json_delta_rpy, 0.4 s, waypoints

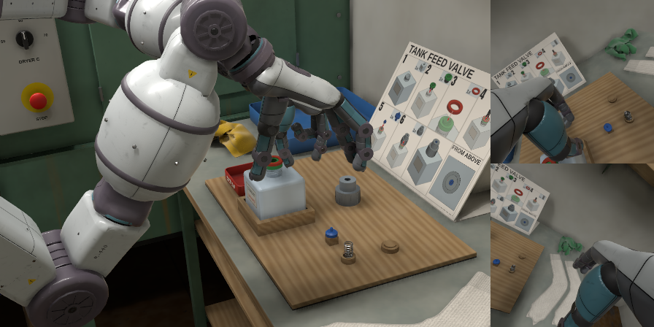R 601 -33 324, 1 0 -100, 100 0 1, 119, tips 21 -13 152, 30 130 154, 6 130 155. L 672 276 189, 0 -1 -100, -99 -16 0, 21, tips 22 -29 153, 23 -86 155, 9 -55 93. Base. Camera 388 -864 732, 13 89 -43, 98 -18 -7

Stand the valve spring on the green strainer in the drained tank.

{"right": {"position": {"x": -0.4, "y": 0.0, "z": 0.2}, "rotation": {"roll": 0.1, "pitch": -0.2, "yaw": 0.0}}, "left": {"position": {"x": 37.0, "y": -85.3, "z": -30.1}, "rotation": {"roll": 0.4, "pitch": 0.1, "yaw": 0.1}, "grip": 0.14, "thumb": {"thumb_x": 0.1, "thumb_y": -1.9, "thumb_z": -0.2}, "index": {"index_x": 0.5, "index_y": 4.0, "index_z": -0.5}, "middle": {"middle_x": 0.0, "middle_y": 0.0, "middle_z": 0.8}}, "base": {"forward": -0.1, "left": 0.1, "turn_left": 0.0}}
